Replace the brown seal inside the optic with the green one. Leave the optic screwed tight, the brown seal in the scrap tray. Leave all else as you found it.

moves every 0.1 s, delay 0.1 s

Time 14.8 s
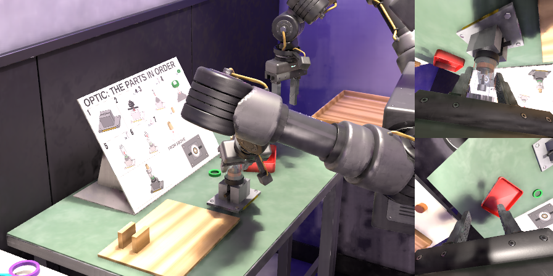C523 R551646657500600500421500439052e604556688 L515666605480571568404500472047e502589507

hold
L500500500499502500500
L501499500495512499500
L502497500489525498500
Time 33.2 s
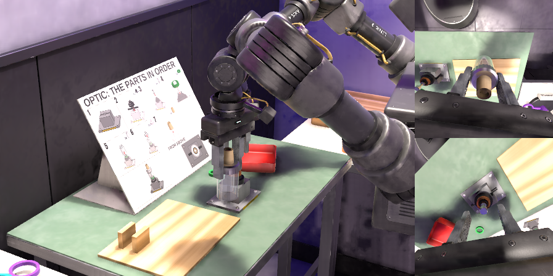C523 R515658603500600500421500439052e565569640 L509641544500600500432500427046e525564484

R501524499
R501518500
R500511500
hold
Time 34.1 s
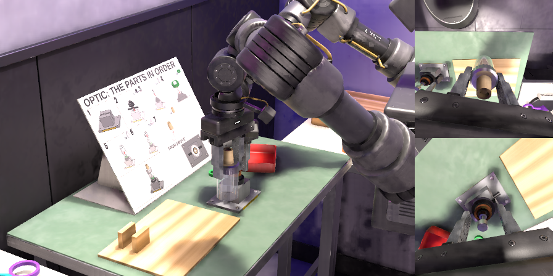C523 R515669603500600500421500439052e561575641 L509641544500600500432500427046e525564484

hold
hold
hold
R500496500500500500492
R500490500
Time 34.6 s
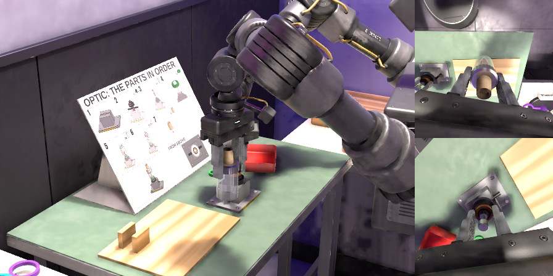C523 R515669603500600500421500439032e561575641 L509641544500600500432500427046e525564484

R500480500
R500472500500500500504
R501466503
R503465507
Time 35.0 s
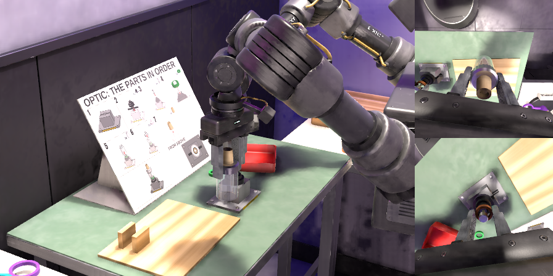C523 R515662603500600500421500439032e564571640 L509641544500600500432500427046e525564484

R506476518
R511495533
R515512544500501500500
R517520549
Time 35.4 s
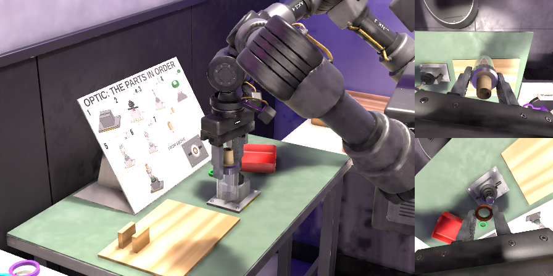C523 R517653609500600500421500439032e569565645 L509641544500600500432500427046e525564484

R517521549500501500500
R517521548500501500500
R517521547500501500500
R517521548500502500500e513506537
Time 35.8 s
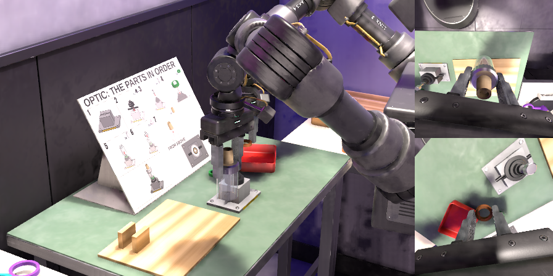C523 R524661629500600500420500440032e573567664 L509641544500600500432500427046e525564484

R516520546
R515518542
R513515535
R510512528
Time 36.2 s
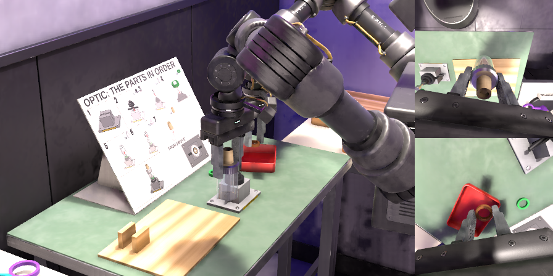C523 R531669648500600500419499442032e578570679 L509641544500600500432500427046e525564484

R506508519501501500500
R503504509
hold
hold
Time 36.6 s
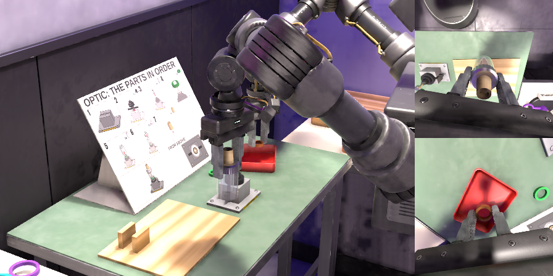C523 R534673656500600500418500442032e581572685 L509641544500600500432500427046e525564484

hold
hold
R500509500
R500518500e492515506
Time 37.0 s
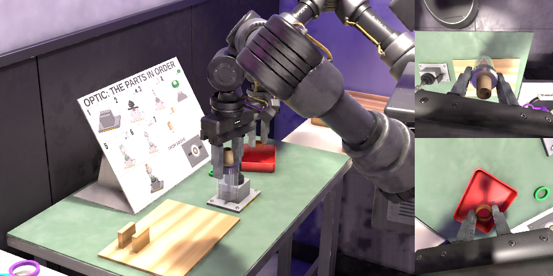C523 R534673656500600500418500442032e581572684 L509641544500600500432500427046e525564484

R501524500e490523510
R500523500
R500520501
R500514500
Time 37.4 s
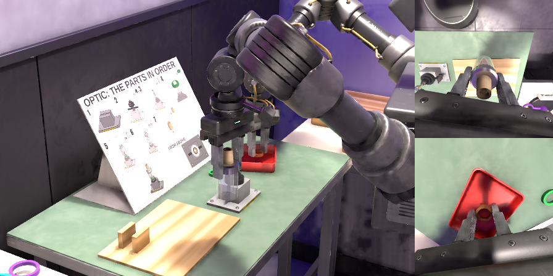C523 R534681656500600500418500442032e577579687 L509641544500600500432500427046e525564484

R501508499
hold
hold
hold
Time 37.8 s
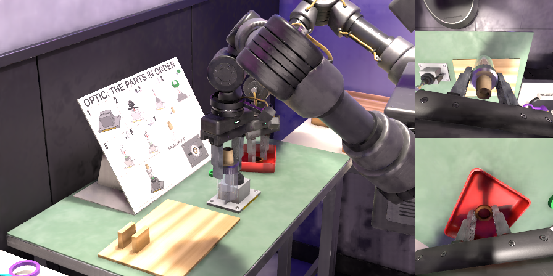C523 R534686656500600500418500442032e576582688 L509641544500600500432500427046e525564484

R500500501500500500516
hold
hold
hold
hold
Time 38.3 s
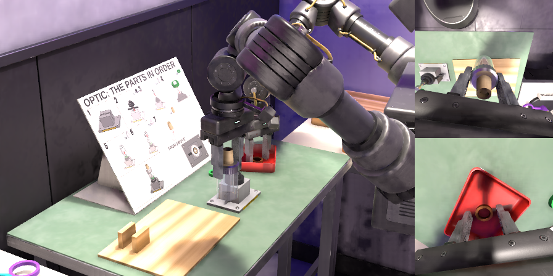C523 R534686656500600500418500442048e576582688 L509641544500600500432500427046e525564484

hold
R500493500
R500482500
R498471498
R495465496
R485470490501500501500
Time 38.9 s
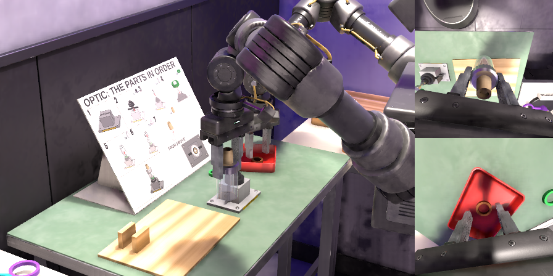C523 R533679656500600500418500442048e578578687 L509641544500600500432500427046e525564484

R471485481503500502500
R460499474505500503500
R456505472505500503500
R458505473505500503500
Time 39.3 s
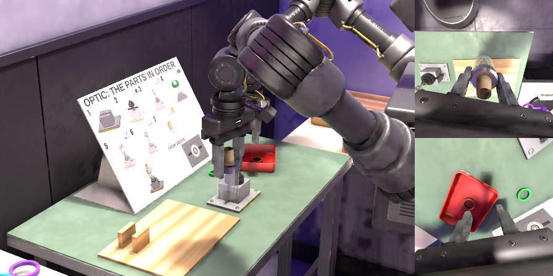C523 R523672649497600504418500442048e573575677 L509641544500600500432500427046e525564484

R463505476504500503500
R470504481503500503500
R474504485503500503500
R483503490
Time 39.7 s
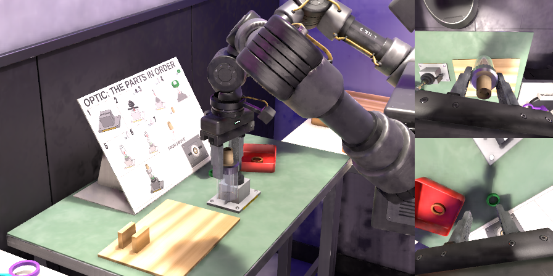C523 R508674640494599510418501443048e563579661 L509641544500600500432500427046e525564484

R492501494
hold
hold
hold
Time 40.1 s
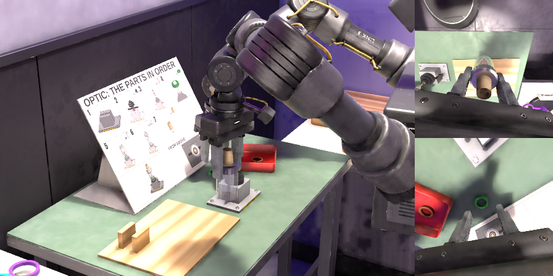C523 R503675637493599511418501443048e560581656 L509641544500600500432500427046e525564484

hold
hold
R500509501
R501518502
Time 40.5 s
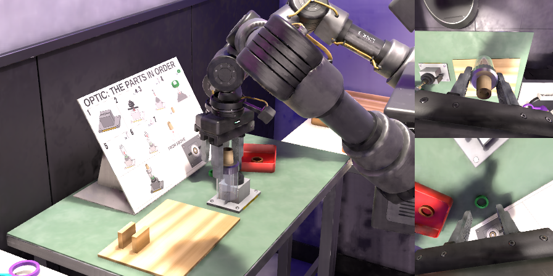C523 R503675637492599511418500443048e561581656 L509641544500600500432500427046e525564484

R501524503
R500522503
R501518502
R501514501
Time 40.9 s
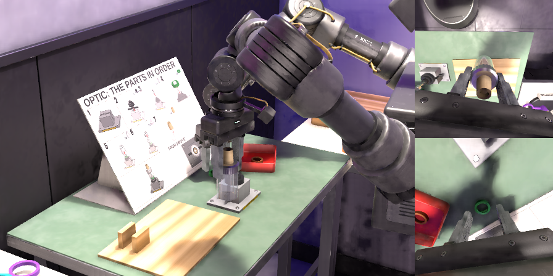C523 R503683638493599511418500442048e558586657 L509641544500600500432500427046e525564484

R501508501
hold
hold
hold
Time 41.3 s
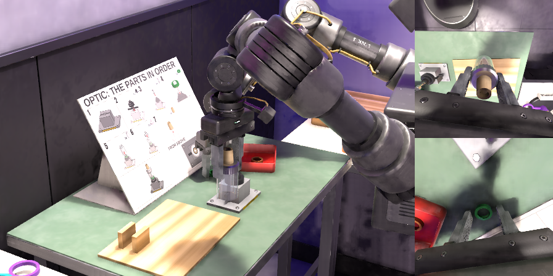C523 R504687638492599511418500443048e557588658 L509641544500600500432500427046e525564484

R500499499500500501479
hold
hold
hold
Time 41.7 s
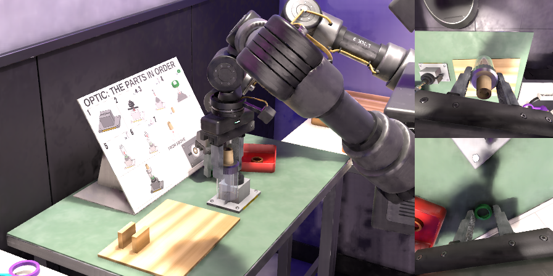C523 R504686638492599511418500443032e558588658 L509641544500600500432500427046e525564484

hold
hold
R501496500
R501487500
R500477500
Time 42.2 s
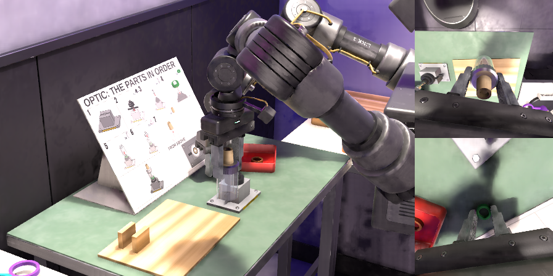C523 R504686638492599511418500443028e558588658 L509641544500600500432500427046e525564484

R501468499
R503463493
R507462481
R510464469
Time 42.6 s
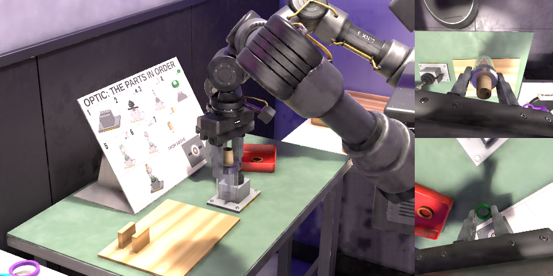C523 R504674637491599511418499443028e561580657 L509641544500600500432500427046e525564484

R513467460
R515470456500500499500
R515472456
R514475458
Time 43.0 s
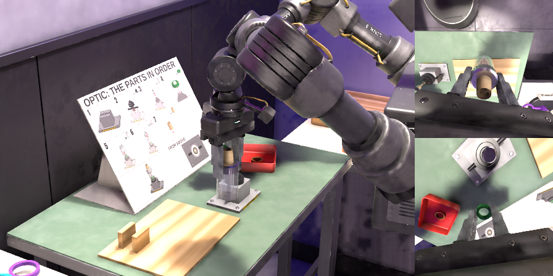C523 R509661622492599511418500442028e565572648 L509641544500600500432500427046e525564484

R513481462
R511491469
R508502477
R505507485
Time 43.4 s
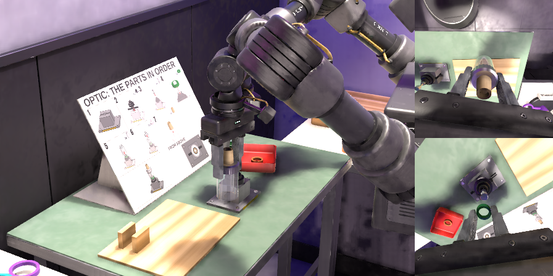C523 R514653607492599511418500442028e567567638 L509641544500600500432500427046e525564484

hold
hold
hold
hold
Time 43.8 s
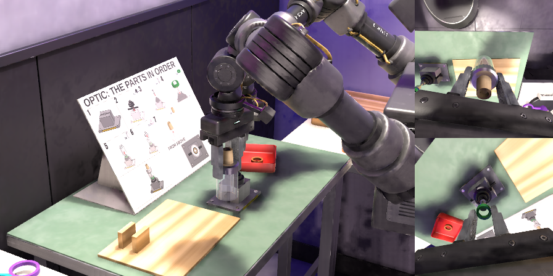C523 R515655603492599511418500443028e566568636 L509641544500600500432500427046e525564484

hold
R500507500
R500515500
R500522500
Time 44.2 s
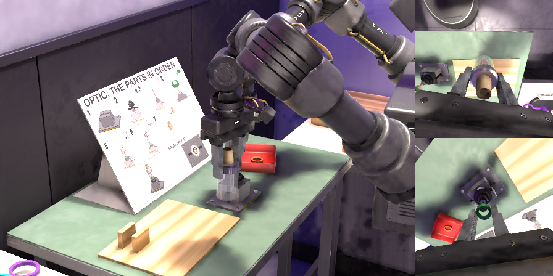C523 R515656603492599511418500442028e566568636 L509641544500600500432500427046e525564484

R500524501
R500522500
R500517500
R501513500500500500497
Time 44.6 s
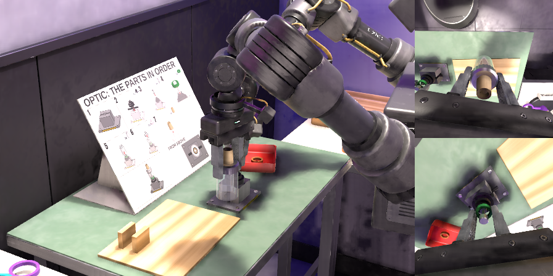C523 R515666603492599511418500443030e562573637 L509641544500600500432500427046e525564484

R501510500500500500505
R501508500
R499504500
hold
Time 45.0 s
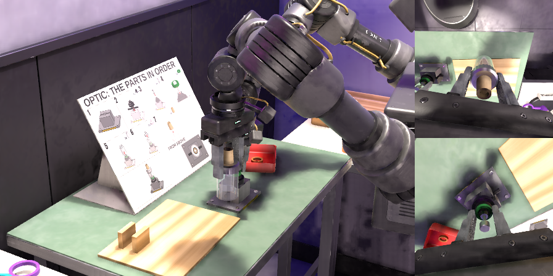C523 R515669603492599511418500443032e561576637 L509641544500600500432500427046e525564484

R500501499
hold
hold
hold
R500500500500500500504
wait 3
